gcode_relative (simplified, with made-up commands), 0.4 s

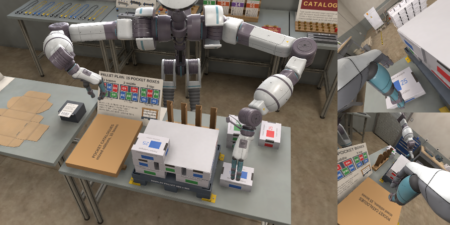R 475 -421 1086, 1 0 -100, 12 99 0, 20, tips 22 38 153, 30 78 155, 6 78 154. L 736 279 845, 0 0 -100, -97 25 0, 119, tips 21 14 152, 30 -130 153, 6 -130 155. Base. Camera 1657 38 2035, -74 -6 -67, -4 100 -5

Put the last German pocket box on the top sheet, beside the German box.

T2 G91 G1 X0.4 Y10.0 Z-25.5 A0.5 B0.3 C-0.1 S118.6
